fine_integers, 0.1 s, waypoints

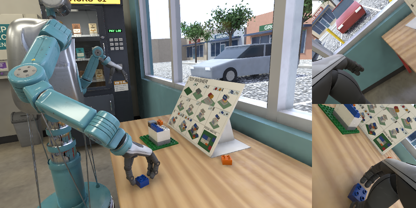R 213 -654 24, 0 -1 -100, 99 14 0, 46, tips 15 16 124, 21 77 125, 4 77 125. L 396 104 242, 0 0 -100, -100 0 0, 96, tips 15 12 123, 21 -106 124, 4 -106 125. Base. Camera 24 -1159 385, 44 87 -24, 88 -47 -7
21333,-65381,2439,20564,23642,-30,4615,1526,1623,12421,2091,7730,12519,419,7746,12537,39640,10355,24238,-22215,22213,2,9600,1518,1199,12310,2120,-10566,12424,411,-10619,12530,0,0,0

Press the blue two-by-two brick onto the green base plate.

21163,-65386,2059,20750,23593,-82,4659,1541,1606,12421,2087,7783,12524,419,7767,12542,39647,10343,24280,-22215,22214,-1,9600,1518,1199,12310,2120,-10566,12424,411,-10619,12530,28,-14,-1
